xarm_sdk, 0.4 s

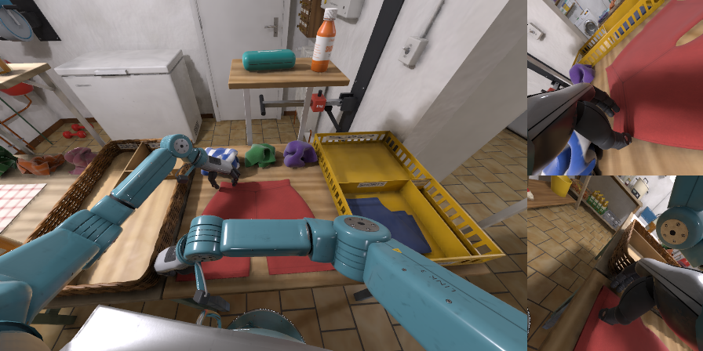R 238 237 24, 0 0 -100, -10 99 0, 46, tips 15 16 125, 21 77 125, 4 78 125. L 537 214 26, 1 0 -100, -43 90 -1, 46, tips 15 -16 125, 21 -77 125, 4 -78 125. Base. Head 9 49. Camera 153 12 540, 65 10 -75, 15 -99 0
right.set_servo_cartesian([237.8, 237.1, 24.4, 179.9, 0.0, -174.2])
right.set_gripper_position(409)
right.move_thumb(15.2, 16.3, 124.6)
right.move_index(20.9, 77.3, 125.4)
right.move_middle(4.3, 77.6, 125.1)
left.set_servo_cartesian([537.0, 213.6, 25.5, -179.7, 0.2, -154.7])
left.set_gripper_position(409)
left.move_thumb(15.2, -16.3, 124.6)
left.move_index(20.9, -77.2, 125.4)
left.move_middle(4.3, -77.8, 125.2)
base.move(0.0, 0.0, 0.0)
head.move(8.5, 48.6)

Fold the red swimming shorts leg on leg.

right.set_servo_cartesian([237.9, 236.9, 15.7, 179.9, 0.0, -173.9])
right.set_gripper_position(415)
right.move_thumb(15.4, 15.8, 124.7)
right.move_index(20.9, 77.4, 125.4)
right.move_middle(4.3, 78.1, 125.3)
left.set_servo_cartesian([536.8, 212.7, 17.4, -180.0, 0.2, -155.6])
left.set_gripper_position(416)
left.move_thumb(15.3, -15.8, 124.7)
left.move_index(20.9, -77.3, 125.4)
left.move_middle(4.3, -78.1, 125.3)
head.move(8.4, 48.6)
